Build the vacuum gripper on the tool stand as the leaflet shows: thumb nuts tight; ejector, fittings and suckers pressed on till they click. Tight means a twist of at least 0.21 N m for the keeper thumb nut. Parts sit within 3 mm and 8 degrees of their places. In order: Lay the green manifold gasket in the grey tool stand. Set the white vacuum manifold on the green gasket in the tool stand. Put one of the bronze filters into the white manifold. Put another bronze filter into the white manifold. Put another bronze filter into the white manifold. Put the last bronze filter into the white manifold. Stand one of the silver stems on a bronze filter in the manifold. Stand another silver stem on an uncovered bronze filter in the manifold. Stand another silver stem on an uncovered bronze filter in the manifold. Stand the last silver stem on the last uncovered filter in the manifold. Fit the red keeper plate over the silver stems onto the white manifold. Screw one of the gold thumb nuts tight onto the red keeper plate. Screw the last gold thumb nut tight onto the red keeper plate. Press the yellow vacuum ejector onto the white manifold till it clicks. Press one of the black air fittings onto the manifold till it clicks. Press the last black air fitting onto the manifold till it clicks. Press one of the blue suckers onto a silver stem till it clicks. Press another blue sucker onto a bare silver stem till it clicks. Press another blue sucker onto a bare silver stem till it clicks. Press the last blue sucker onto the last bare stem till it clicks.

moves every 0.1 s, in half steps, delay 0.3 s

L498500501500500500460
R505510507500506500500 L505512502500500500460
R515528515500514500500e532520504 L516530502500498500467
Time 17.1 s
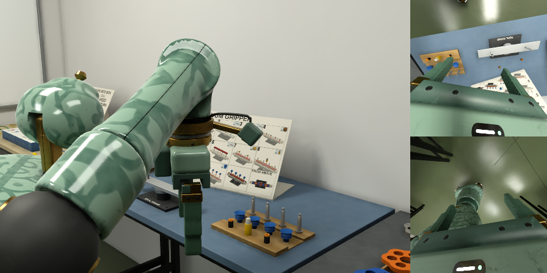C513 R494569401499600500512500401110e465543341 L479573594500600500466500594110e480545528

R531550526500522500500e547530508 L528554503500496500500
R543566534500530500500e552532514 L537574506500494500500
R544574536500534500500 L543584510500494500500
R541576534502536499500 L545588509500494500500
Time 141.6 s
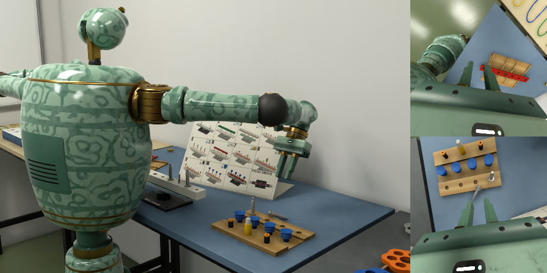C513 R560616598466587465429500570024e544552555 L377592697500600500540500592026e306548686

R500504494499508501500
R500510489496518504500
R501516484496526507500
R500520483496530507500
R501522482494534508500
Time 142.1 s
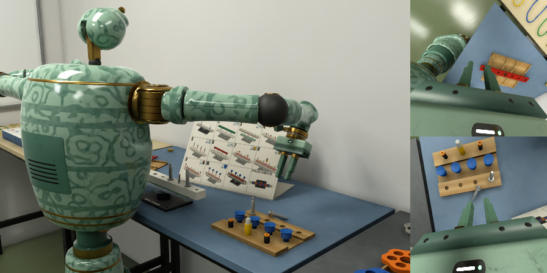C513 R560616597464587465431500572024e543553555 L377592697500600500540500592026e306548686

R501522482496536510500
R501522482496536510500
R501522482496534510500
R501522482497534511500
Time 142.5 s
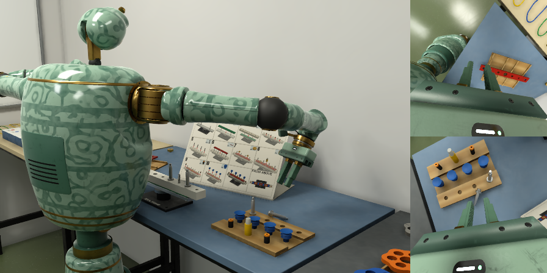C513 R560621594452583471449500586024e543555554 L377592697500600500540500592026e306548686

R501524482499534510500
R501528484499530507500
R501532487499524507500
R501536493499514504500
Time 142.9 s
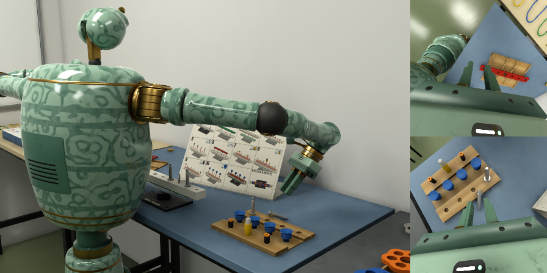C513 R560626590439578484474500597024e543559553 L377592697500600500540500592026e306548686

R501536499
R500524500
R500512500
hold
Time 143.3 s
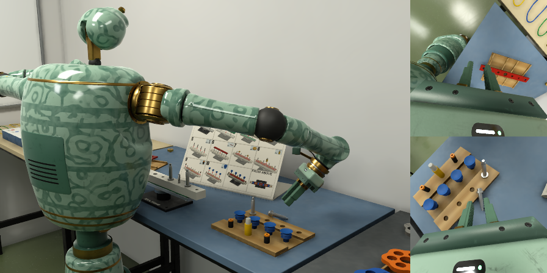C513 R561633587433574495492500600024e542563553 L377592697500600500540500592026e306548686

hold
hold
hold
hold
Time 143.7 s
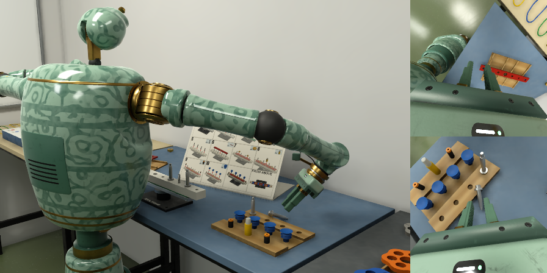C513 R561637587433574495492500600024e542564555 L377592697500600500540500592026e306548686

R497512500500506500496
R496524501500510500500
R494524500500510500500
R494520500501508499500
R492516500
R492514500
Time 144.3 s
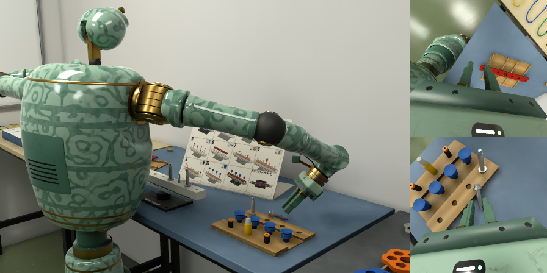C513 R560640587433574497496500600020e542566555 L377592697500600500540500592026e306548686

R492512500500500500500
R492510500
R496506499
hold
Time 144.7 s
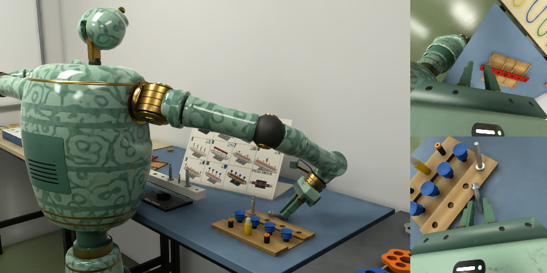C513 R559644587433575500499500600020e541567554 L377592697500600500540500592026e306548686

hold
R500500500500500500480
hold
hold
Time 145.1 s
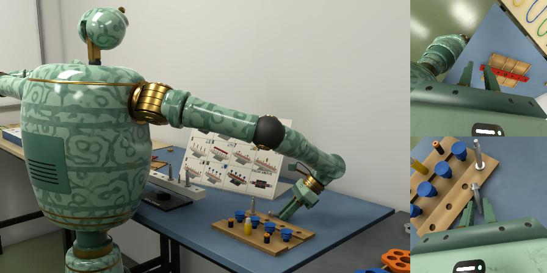C513 R558645587433574500499500600020e541568554 L377592697500600500540500592026e306548686

hold
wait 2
R500484500
R503470500
R504460499504494501500
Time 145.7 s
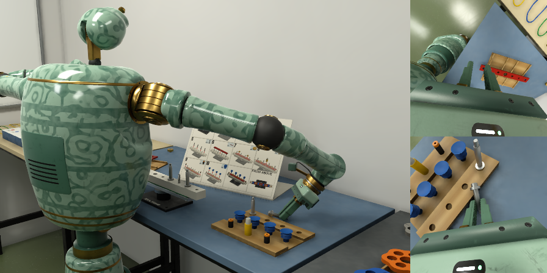C513 R558645588433574500499500600010e541568554 L377592697500600500540500592026e306548686

R501452499511488503500
R501442499516482504500
R500430500520478506500
R494428503520476506500
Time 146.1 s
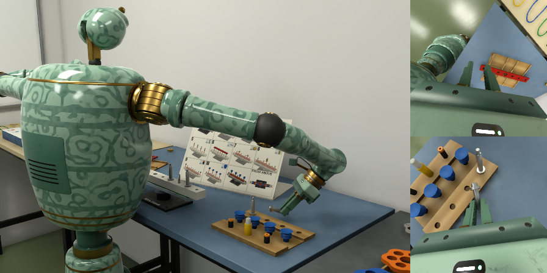C513 R558640588433574500498499600010e541565552 L377592697500600500540500592026e306548686

R489432506521474507500
R479446510524474507500
R469460514524474507500
R459470518524474507500
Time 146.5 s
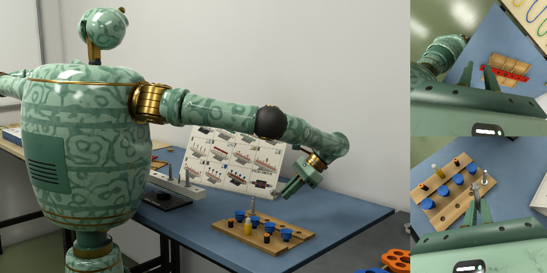C513 R558625588431573499482485597010e541559548 L377592697500600500540500592026e306548686

R455474523525474506500
R453476524527474507500
R452476523525474508500
R452478523524476507500
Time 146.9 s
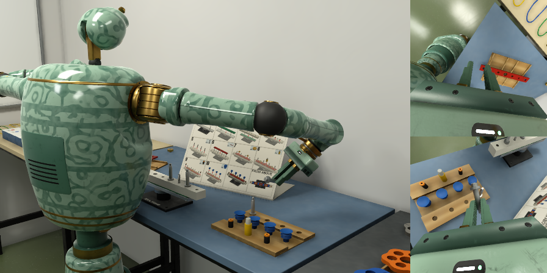C513 R552616591428570498464466587010e541556544 L377592697500600500540500592026e306548686

R452478523525476506500
R452478523527474507500
R452478523527474507500
R452480523527476507500
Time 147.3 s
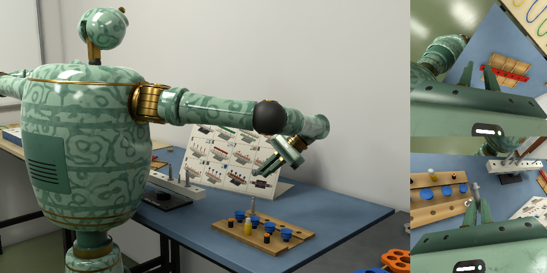C513 R542611596426567496451449570010e540555542 L377592697500600500540500592026e306548686

R451480524527478507500
R451482524527478507500
R451482524527476507500
R451484524527476507500
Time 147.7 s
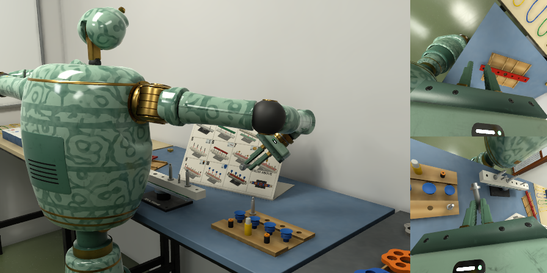C513 R531606601423564495442434547010e540555541 L377592697500600500540500592026e306548686

R451484524528478508500
R451482524527478510500
R452482523527478507500
R452484523527478507500
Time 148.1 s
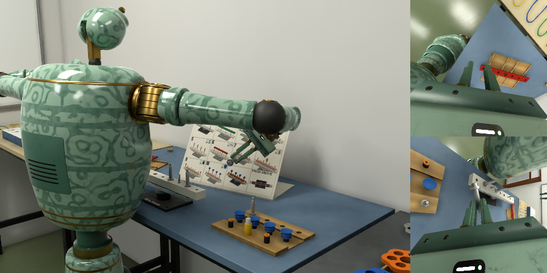C513 R520602607421561494439424521010e540555542 L377592697500600500540500592026e306548686

R451486524528478508500e506500520
R451488524528478508500
R451486524528480508500
R451488524528480508500
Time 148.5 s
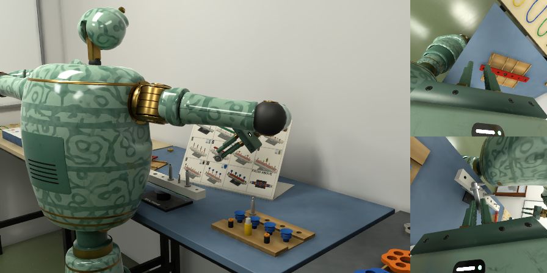C513 R509599612419558492442418494010e541556545 L377592697500600500540500592026e306548686

R451488524530480507500
R452488523530480510500
R452488523530480510500
R451490524528480508500
